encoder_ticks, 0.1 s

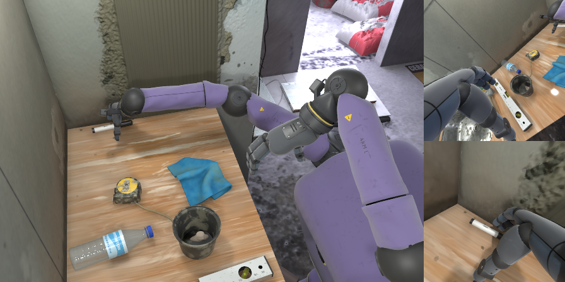R joints -43 145 40 41 93 -70 94, 738 -563 57, 30 2 -95, 6 -100 0, 83, tips 17 -11 104, 26 92 106, 7 92 106. L joints 166 -5 -75 61 104 -112 72, 409 -61 338, 0 0 -100, -100 0 0, 83, tips 17 11 104, 26 -92 107, 7 -92 107. Torso joints 144. Camera 668 429 933, -17 -69 -71, -97 24 0
1560,3695,2505,2512,3101,1247,3114,83,17,-11,104,26,92,106,7,92,106,3936,1991,1199,2743,3227,778,2863,83,17,11,104,26,-92,107,7,-92,107,144

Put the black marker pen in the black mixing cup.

1535,3699,2507,2474,3104,1256,3088,83,17,-11,104,26,92,107,7,91,107,3936,1991,1199,2743,3227,778,2863,83,17,11,104,26,-92,107,7,-92,107,144
